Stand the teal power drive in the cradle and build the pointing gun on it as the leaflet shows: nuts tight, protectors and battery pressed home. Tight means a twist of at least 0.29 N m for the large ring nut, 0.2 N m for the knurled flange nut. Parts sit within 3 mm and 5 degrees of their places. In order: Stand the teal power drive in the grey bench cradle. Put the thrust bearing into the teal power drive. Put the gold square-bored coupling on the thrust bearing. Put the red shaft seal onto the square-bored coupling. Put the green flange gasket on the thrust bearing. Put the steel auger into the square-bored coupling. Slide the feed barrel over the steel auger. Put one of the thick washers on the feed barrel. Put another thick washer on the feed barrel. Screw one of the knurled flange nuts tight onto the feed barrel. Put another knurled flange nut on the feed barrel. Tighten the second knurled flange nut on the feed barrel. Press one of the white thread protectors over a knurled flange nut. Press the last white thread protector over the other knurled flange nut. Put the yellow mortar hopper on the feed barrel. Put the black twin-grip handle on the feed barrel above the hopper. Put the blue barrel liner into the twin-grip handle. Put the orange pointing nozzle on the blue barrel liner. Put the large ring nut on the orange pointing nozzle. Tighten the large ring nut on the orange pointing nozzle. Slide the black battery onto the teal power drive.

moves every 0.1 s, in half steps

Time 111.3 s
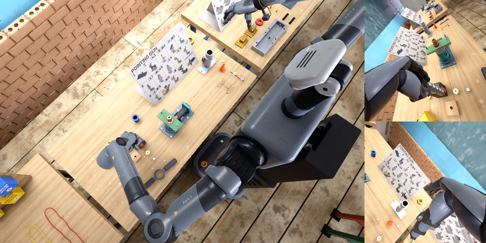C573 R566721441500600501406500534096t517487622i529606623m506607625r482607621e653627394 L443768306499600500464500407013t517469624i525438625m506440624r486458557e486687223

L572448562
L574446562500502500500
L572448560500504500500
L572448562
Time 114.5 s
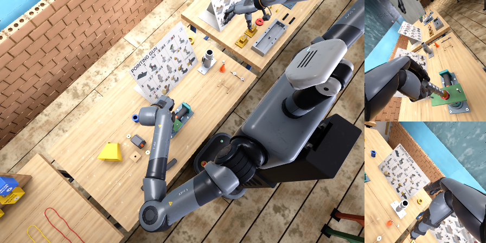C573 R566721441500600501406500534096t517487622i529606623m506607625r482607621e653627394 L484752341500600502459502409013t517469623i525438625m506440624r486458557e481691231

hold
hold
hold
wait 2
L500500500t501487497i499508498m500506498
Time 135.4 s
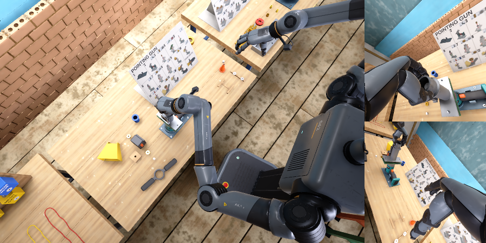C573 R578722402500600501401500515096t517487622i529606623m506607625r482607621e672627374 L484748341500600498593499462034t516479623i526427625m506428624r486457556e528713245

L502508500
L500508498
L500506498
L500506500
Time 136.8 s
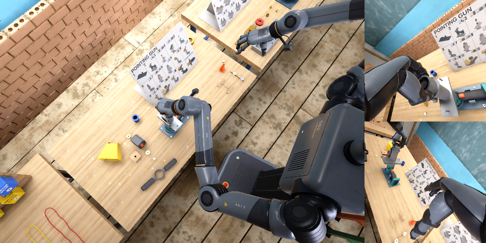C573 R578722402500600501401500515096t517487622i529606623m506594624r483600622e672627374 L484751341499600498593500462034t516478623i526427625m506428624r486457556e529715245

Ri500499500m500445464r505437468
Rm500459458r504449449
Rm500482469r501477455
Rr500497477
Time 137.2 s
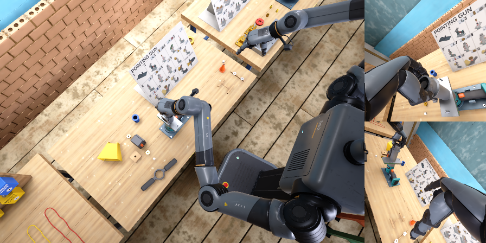C573 R578722402500600501401500515071t517487622i529605624m506544580r487540572e672627374 L484751341499600498593500462034t516478623i526427625m506428624r486457556e529715245

Rm500498494r500500492
Rm500500496 L500498500
hold
hold
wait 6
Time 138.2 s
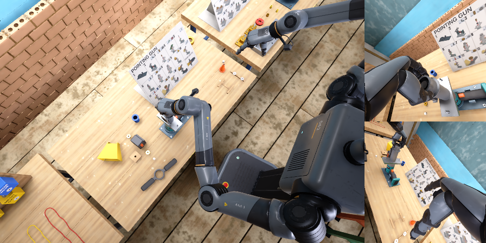C573 R578721402500600501401500515071t517487622i529605624m506544575r487540567e672627374 L484751341500600498593500462034t516479623i526427625m506428624r486457556e529715245

R504510502500506500500t500504501i499491501 Lt503479495i499511498m500510497
R508526504500512500500t500509502i499486502 Lt501495499i500503499m500503499
R514546508498520500500t500510501i499485497 L500486500t500501500i500499500m500499500
R520560512496528500500t500512500i499487492 L500472498t500501500i500499500m500499500
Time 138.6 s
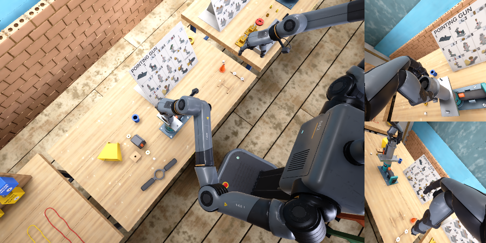C573 R580727403500600500403500523056t517495624i528591625m506544575r487540567e671628375 L484750341500600498593499462037t516481623i526426625m506427625r486457556e529715245

R524570514498532500500t500511495i499488486 L500450494t500501500i500498500m500498500
R524576514498534502500t500512489i499489488 L502440486t500501500i500498500m500498500
R524578512498534502500t500512485i499490492 L500452462500506500500t500507500i501494500m500493500r500501502
R524578514498536500500t500511488i500495497 L498470436500510500500t500508500i501493500m500493500r500501505
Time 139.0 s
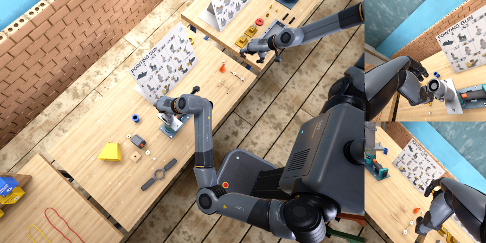C573 R585744407499600497412500547032t517511614i527575610m506544575r487540567e667632381 L485739337499600498592500460043t516483623i526423625m506423625r486457557e527713241

R524576514498536500500t500511494i500497499 L496482412500510500500i500495500r500501505
R524576512498536502500t500500501i500497500m500500499 L496486400500512498500r500501505e500504402
R526576512498536502500t501507499i499489497m500500497r500500498 L498488396500514498500t501501500r500501505e506498396
R528578514498536502500t500503499i500498500m500499500r500501500 L500486396500514500500r500501505e514496396
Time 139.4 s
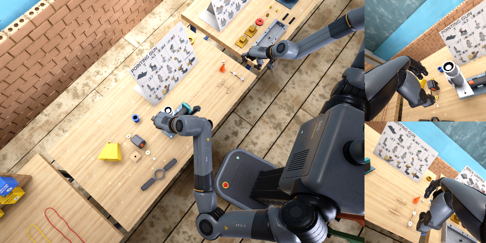C573 R590761410497600495428502569021t517519609i526569608m506544574r487540567e667645389 L484736317499600499588501452054t516489623i527418625m506418625r487459563e528714220

R528580516500536502500t501508497i500494498m500500499r500501499 L500488396498514498500e520492398
R526580514500536502500t499500500i500504502m500500501r500500501 L498488396498514498500t500499500e526484398
R524578514498534502500 L496488396500514498500
R524578512498534502500m500500501 L496488396500514498500
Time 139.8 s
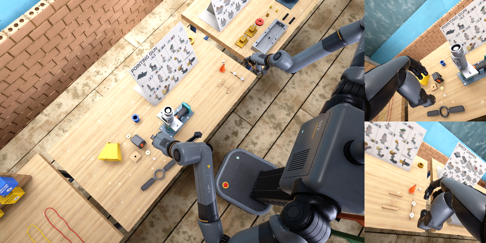C573 R596779413495600494449502586017t517523607i526568609m506544574r487540567e674666391 L484733294499600499582501443054t517489623i527418625m506418625r487460567e534711198

R524578512500536502500t500499500i500502500 L498488396500512498500
R524580512500536504500 L498486396500512498500
R524578514500536504500 L498486396500514498500
R526578514500536502500 L496488396500514500500
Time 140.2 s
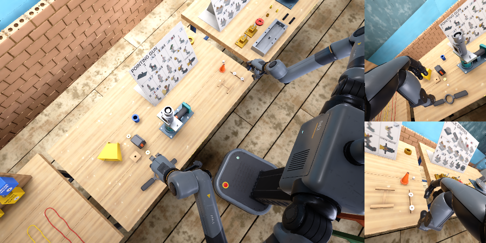C573 R602797415491599495474503597019t517522608i526570609m506544575r487540567e677686388 L484730271499600500576501435054t517488623i527418625m506418625r487459567e546703178

R524576512500534502500 L496488400500512500500
R524574510500534502500 L496488402500512498500e560482452
R520564510500530502500 L498490414500510498500
R516552508500524502500 L498492430498508498500
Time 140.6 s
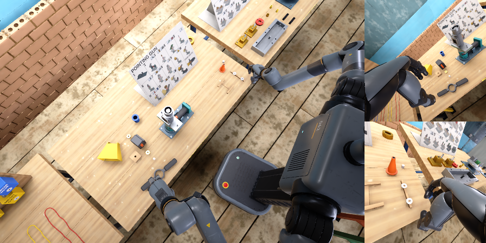C573 R606813417488599496499503600019t517522608i526570609m506544575r487540567e676702383 L483727250499600501570502428054t517488623i527418625m506418625r487459567e559699167

R512538508500518502500 L498494450498506498500
R506524504502512502500 L498496468500504500500
R502510502 L498498484
hold
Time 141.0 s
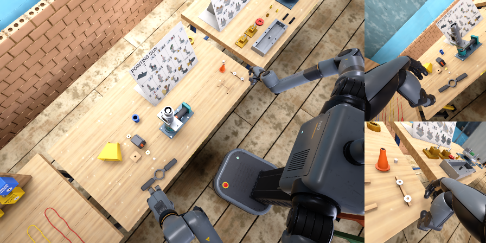C573 R608819419487599498508503600019t517522608i526570609m506544575r487540567e676708380 L483726242499600501567502426054t517488623i527418625m506418625r487459567e564699165

L500500500498500498500
R500500500
hold
hold
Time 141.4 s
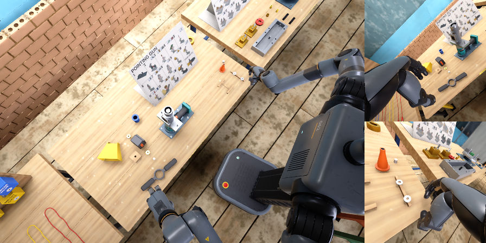C573 R608819419487599498508503600019t517522608i526570609m506544575r487540567e676708380 L483726242500600500567500426054t517488623i527418625m506418625r487459567e563699165

R500500500
B504500500
B517500500
B533500500
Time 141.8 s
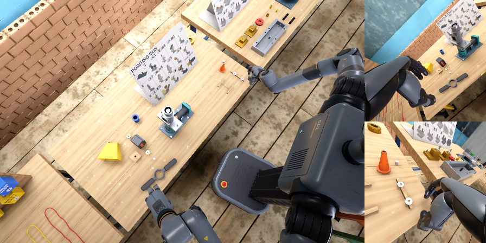C573 R605818420486599499508502600019t517522608i526570609m506544575r487540567e673708381 L481725244499600501567501426054t517488623i527418625m506418625r487459567e561699167

R492504504498500498500 B544500500
B547500500
B541500500
B528500500
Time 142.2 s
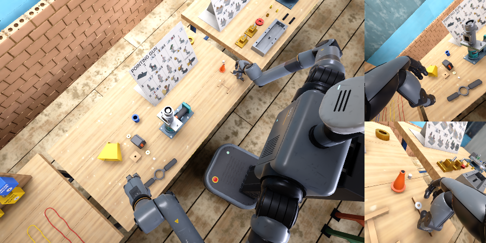C573 R586819430488599497508504600019t517522608i526570609m506544575r487540567e656708390 L460727254501600500567499426054t517488623i527418625m506418625r487459567e544699175

hold
hold
hold
hold
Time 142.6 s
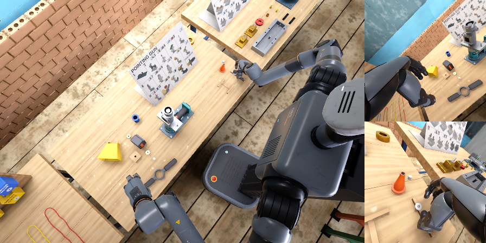C573 R587818430487599498508503600019t517522608i526570609m506544575r487540567e654708391 L463726253499600500567501426054t517488623i527418625m506418625r487459567e542699177

hold
hold
hold
R504498498
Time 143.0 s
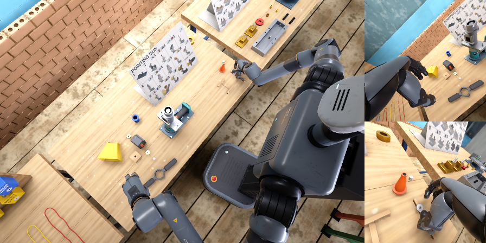C573 R586819430487599498508503600019t517522608i526570609m506544575r487540567e654708392 L461726254500600500567500426054t517488623i527418625m506418625r487459567e542699177

hold
hold
R498516502
R496528504
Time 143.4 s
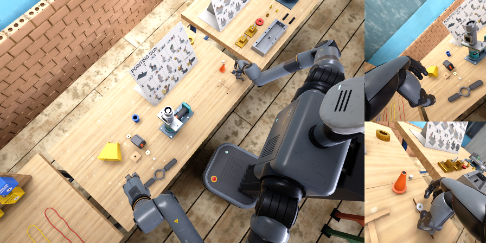C573 R586821430487599498508503600019t517522608i526570609m506544575r487540567e653709391 L461726254500600500567500426054t517488623i527418625m506418625r487459567e542699177

R498530502
R502526502
R500516500
hold
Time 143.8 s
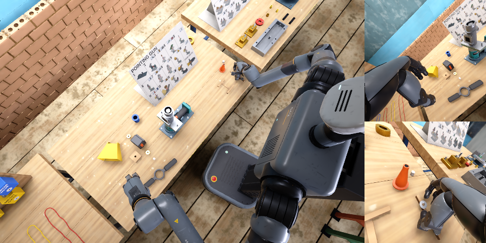C573 R586825430487599498508503600019t517522608i526570609m506544575r487540567e651713389 L462726254500600500567500426054t517488623i527418625m506418625r487459567e542699177

hold
Rt500503500i500497500
Rt500505500i499495500
hold
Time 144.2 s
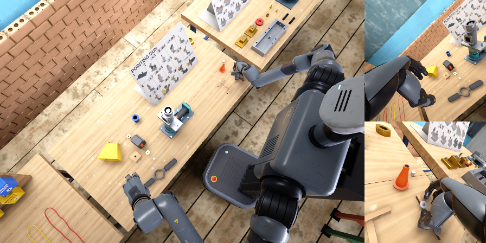C573 R586825430487599498508503600014t517525608i526567609m506544575r487540567e651713389 L461726254500600500567500426054t517488623i527418625m506418625r487459567e542699177

Ri499495500
Rt500499500i499495500
Rt500497500i500495500
Ri500495500
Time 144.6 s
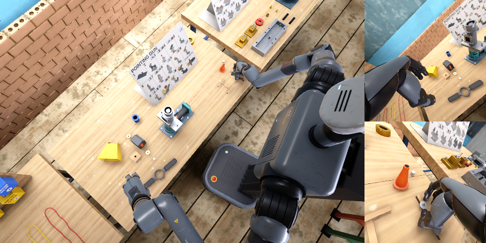C573 R586825430487599498508503600011t517525608i525561609m506544575r487540567e651713389 L461726254500600500567500426054t517488623i527418625m506418625r487459567e542699177

Ri499495500
Rt500499500i499495500
Ri499495500
Ri499495500
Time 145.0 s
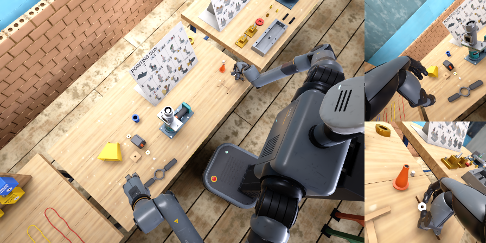C573 R586825430487599498508503600009t517523608i525555609m506544575r487540567e651713389 L461726254500600500567500426054t517488623i527418625m506418625r487459567e542699177

Ri499495500
Rt500503499i500499499r500500499
Rt501506499i500498498m500500497r500500497
Ri500498498
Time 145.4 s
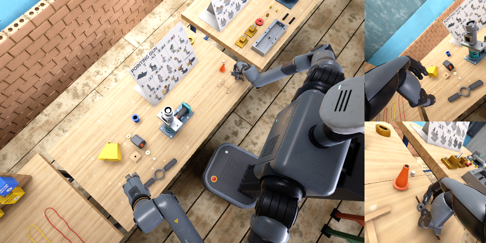C573 R586825430487599498508503600004t518527607i524551607m506544573r487540565e651713389 L461726254500600500567500426054t517488623i527418625m506418625r487459567e542699177

Rt500504499m500500497r500500497
Rt500503500i500498500m500500497r500500497
Rt500502500i500498500m500500497r500500497
Rt500502500i500497500m500500497r500500497
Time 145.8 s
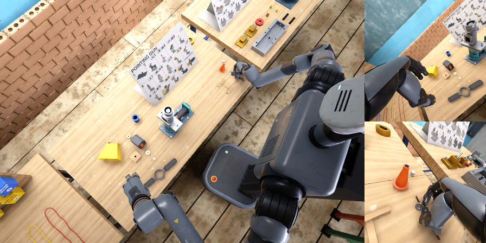C573 R586825430487599498508503600000t518531607i524548607m506544569r487540561e651713389 L461726254500600500567500426054t517488623i527418625m506418625r487459567e542699177

Rt500503500m500500497r500500497
Rt500504499m500500497r500501498
Rt500504499i500497499
Rt500504499i500496498m500501498r500501499
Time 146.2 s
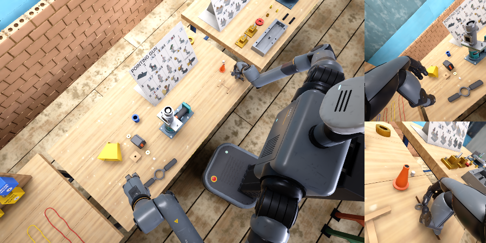C573 R586825430487599498508503600000t517533607i524547608m506544566r487541559e651713389 L461726254500600500567500426054t517488623i527418625m506418625r487459567e542699177

Rt500502500i500497499m500500499
Rt500501500i500500499m500500501
Rt500495501i501511502m500499505r500499504
Rt500490501i501517502m500500506r500499506
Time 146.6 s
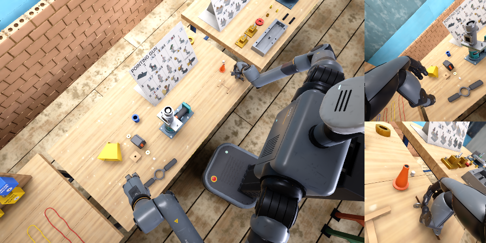C573 R586825430487599498508503600000t517531607i524552608m506544569r487541561e651713389 L461726254500600500567500426054t517488623i527418625m506418625r487459567e542699177

Rt500486501i502520502m500500506
Rt500483500i501515500m500500505r500500504
Rt500488500r500500503
Rt500498500
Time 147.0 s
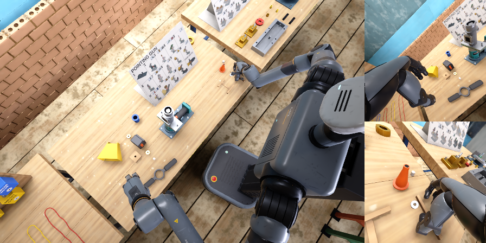C573 R586825430487599498508503600026t517515608i526570608m506544574r487540566e651713389 L461726254500600500567500426054t517488623i527418625m506418625r487459567e542699177

R500494500t500504500
R500482500t500506500
R500472500t500505500
R500470498
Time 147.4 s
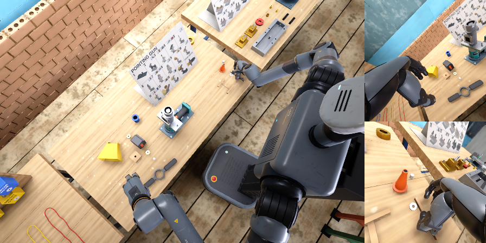C573 R586821430487599498508503600020t517521608i526570608m506544575r487540566e653711390 L461726254500600500567500426054t517488623i527418625m506418625r487459567e542699177

R500474498
R500486500
hold
hold
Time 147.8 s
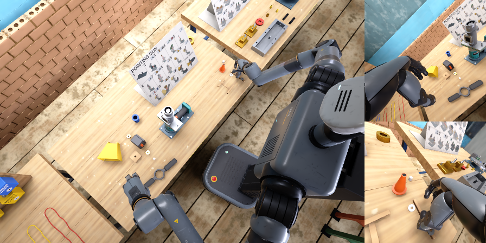C573 R586818430487599498508503600019t517522608i526570608m506544575r487540566e654708391 L461726254500600500567500426054t517488623i527418625m506418625r487459567e542699177

R492494500
R486486498
R480486496
R480492496
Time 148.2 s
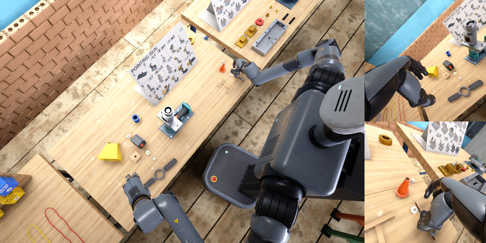C573 R582816430487599498508503600019t517522608i526570608m506544575r487540566e653708392 L461726254500600500567500426054t517488623i527418625m506418625r487459567e542699177

R484508496
R490524498
R496526500
R498518500
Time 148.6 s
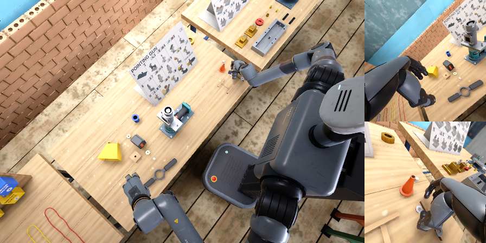C573 R581820429487599498508503600019t517522608i526570608m506544575r487540566e651712390 L461726254500600500567500426054t517488623i527418625m506418625r487459567e542699177

R500510500
hold
hold
hold
R502514500e494506500
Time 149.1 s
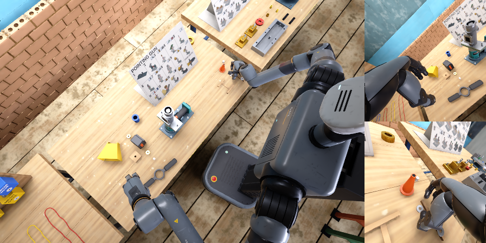C573 R580821429487599498508503600019t517522608i526570608m506544575r487540566e650713390 L461726254500600500567500426054t517488623i527418625m506418625r487459567e542699177

R502528498e488516494
R500532498502500502500e488520490
R500526500
R502518498i500501502
